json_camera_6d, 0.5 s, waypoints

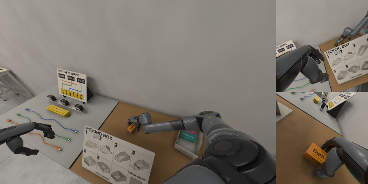R -36 297 801, 0 77 64, -77 -41 49, 66, tips 17 5 124, 27 88 125, 6 88 125, -16 88 121. L -380 204 367, 24 79 56, -26 61 -75, 43, tips 17 -17 123, 26 -76 125, 6 -76 124, -15 -77 121. Base. Camera 760, 0 -77 -64
{"right": {"position": [-0.036, 0.297, 0.801], "rotation": [-0.633, 0.493, -0.597, -0.774, -0.406, 0.486], "gripper": 0.066, "thumb": [0.017, 0.005, 0.124], "index": [0.027, 0.088, 0.125], "middle": [0.006, 0.088, 0.125], "ring": [-0.016, 0.088, 0.121]}, "left": {"position": [-0.380, 0.204, 0.367], "rotation": [0.934, -0.036, -0.355, -0.260, 0.614, -0.745], "gripper": 0.043, "thumb": [0.017, -0.017, 0.123], "index": [0.026, -0.076, 0.125], "middle": [0.006, -0.076, 0.124], "ring": [-0.015, -0.077, 0.121]}, "base": [0.000, 0.000, 0.000]}

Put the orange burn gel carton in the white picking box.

{"right": {"position": [-0.037, 0.297, 0.801], "rotation": [-0.633, 0.493, -0.597, -0.774, -0.406, 0.486], "gripper": 0.048, "thumb": [0.017, 0.014, 0.124], "index": [0.027, 0.078, 0.125], "middle": [0.006, 0.078, 0.125], "ring": [-0.016, 0.079, 0.121]}, "left": {"position": [-0.381, 0.204, 0.367], "rotation": [0.934, -0.036, -0.355, -0.260, 0.613, -0.746], "gripper": 0.043, "thumb": [0.017, -0.017, 0.123], "index": [0.027, -0.076, 0.124], "middle": [0.006, -0.077, 0.124], "ring": [-0.015, -0.077, 0.121]}, "base": [0.000, 0.000, 0.000]}
